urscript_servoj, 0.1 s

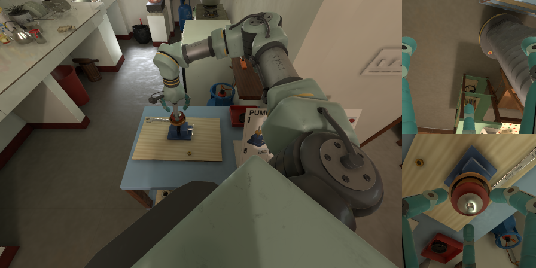R joints 99 46 -114 93 -110 85 -127, 527 -299 168, 0 0 -100, 84 -54 0, 65, tips 0 -41 143, 35 20 143, -36 20 143. L joints 126 47 -101 110 -102 119 -68, 421 231 428, 0 0 -100, 0 -100 0, 142, tips 0 82 147, 71 -41 147, -71 -41 147. Torso joints 499. Base. Head -41 53. Camera 83 -49 666, 45 -40 -80, -66 -75 0
servoj([1.7198, 0.8103, -1.9957, 1.6226, -1.9142, 1.4801, -2.2239]) # right
rq_move(139) # right
set_thumb([0.000, -0.041, 0.143]) # right
set_index([0.035, 0.020, 0.143]) # right
set_middle([-0.036, 0.020, 0.143]) # right
servoj([2.1989, 0.8129, -1.7565, 1.9117, -1.7866, 2.0848, -1.1883]) # left
rq_move(0) # left
set_thumb([0.000, 0.082, 0.147]) # left
set_index([0.071, -0.041, 0.147]) # left
set_middle([-0.071, -0.041, 0.147]) # left
set_torso([0.499])
set_base([0.000, 0.000, 0.0000])
set_head([-0.7202, 0.9184])

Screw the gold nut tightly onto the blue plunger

servoj([1.7915, 0.8764, -1.9968, 1.8366, -1.9518, 1.5312, -2.1000]) # right
rq_move(138) # right
set_middle([-0.035, 0.020, 0.142]) # right
servoj([2.1995, 0.8133, -1.7560, 1.9133, -1.7863, 2.0849, -1.1872]) # left
set_base([0.000, 0.000, 0.0003])
